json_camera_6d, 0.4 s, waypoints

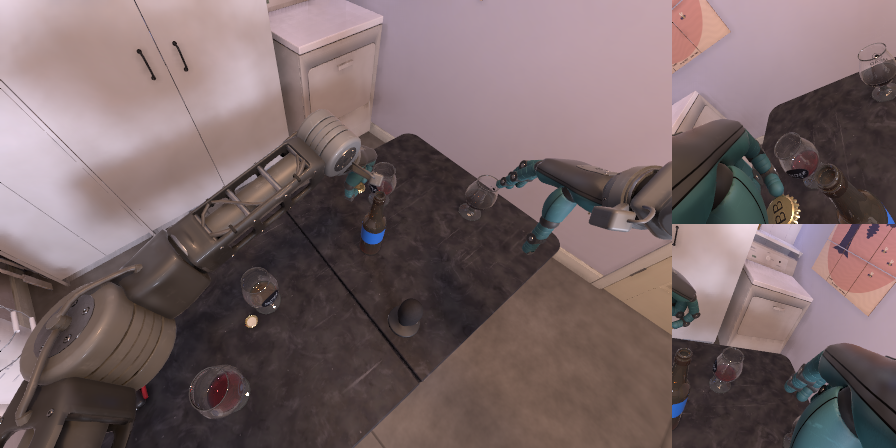R 287 -18 438, -12 47 88, -2 -88 47, 96, tips 15 -12 123, 21 106 124, 4 106 125, -13 107 122. L 51 -80 613, 0 55 83, -48 73 -49, 16, tips 15 -24 108, 17 -65 109, 6 -45 62, -10 -43 55. Base. Camera 723, 0 -57 -82
{"right": {"position": [0.287, -0.018, 0.438], "rotation": [-0.993, -0.039, -0.112, -0.018, -0.883, 0.469], "gripper": 0.096, "thumb": [0.015, -0.012, 0.123], "index": [0.021, 0.106, 0.124], "middle": [0.004, 0.106, 0.125], "ring": [-0.013, 0.107, 0.122]}, "left": {"position": [0.051, -0.080, 0.613], "rotation": [0.876, 0.404, -0.263, -0.482, 0.729, -0.486], "gripper": 0.016, "thumb": [0.015, -0.024, 0.108], "index": [0.017, -0.065, 0.109], "middle": [0.006, -0.045, 0.062], "ring": [-0.010, -0.043, 0.055]}, "base": [0.000, 0.000, 0.000]}

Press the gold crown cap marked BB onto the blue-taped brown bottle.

{"right": {"position": [0.287, -0.018, 0.438], "rotation": [-0.993, -0.040, -0.113, -0.018, -0.883, 0.469], "gripper": 0.096, "thumb": [0.015, -0.012, 0.123], "index": [0.021, 0.106, 0.124], "middle": [0.004, 0.106, 0.125], "ring": [-0.013, 0.107, 0.122]}, "left": {"position": [0.057, -0.081, 0.620], "rotation": [0.877, 0.403, -0.261, -0.480, 0.731, -0.485], "gripper": 0.002, "thumb": [0.015, -0.030, 0.104], "index": [0.020, -0.052, 0.103], "middle": [0.006, -0.045, 0.062], "ring": [-0.010, -0.042, 0.056]}, "base": [0.000, 0.000, 0.000]}
